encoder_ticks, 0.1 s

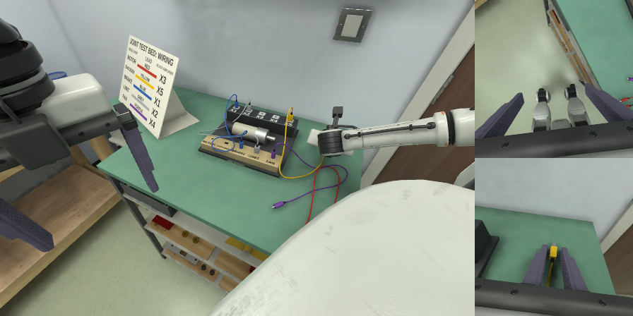R joints 92 96 -126 112 16 -72 116, 353 -682 19, 29 -76 -58, -93 -36 1, 28. L joints 112 12 -85 96 -67 97 -94, 373 -10 244, 0 0 -100, 0 -100 0, 128. Torso joints 357. Base. Head -40 44. Camera 133 -53 491, 55 -47 -69, -65 -76 0
3093,3140,612,3317,2235,1231,3365,28,3322,2182,1082,3135,1280,3152,981,128,357,0,0,2048,1590,2547

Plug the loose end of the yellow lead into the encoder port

3092,3139,611,3316,2234,1232,3368,0,3322,2182,1082,3135,1280,3152,981,128,357,0,0,2048,1591,2547
